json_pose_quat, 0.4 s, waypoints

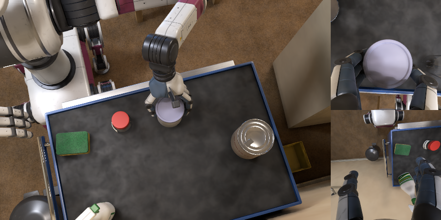R 460 3 1256, 0 0 -100, 0 100 0, 126, tips 0 -75 145, 23 74 147, 0 74 147, -23 74 147. L 450 417 1019, 42 0 -91, 0 -100 0, 75, tips 0 49 145, 23 -38 147, 0 -43 147, -23 -37 147. Camera 691 338 2023, -23 6 -97, 26 97 0
{"right": {"position": [0.460, 0.003, 1.256], "rotation": [0.000, 0.000, 1.000, 0.000], "gripper": 0.126, "thumb": [0.000, -0.075, 0.145], "index": [0.023, 0.074, 0.147], "middle": [0.000, 0.074, 0.147], "ring": [-0.023, 0.074, 0.147]}, "left": {"position": [0.450, 0.417, 1.019], "rotation": [0.002, -0.976, 0.000, -0.217], "gripper": 0.075, "thumb": [0.000, 0.049, 0.145], "index": [0.023, -0.038, 0.147], "middle": [0.000, -0.043, 0.147], "ring": [-0.023, -0.037, 0.147]}}

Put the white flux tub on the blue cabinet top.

{"left": {"gripper": 0.099, "thumb": [0.000, 0.064, 0.145], "index": [0.023, -0.059, 0.147], "middle": [0.000, -0.060, 0.147], "ring": [-0.023, -0.059, 0.147]}}
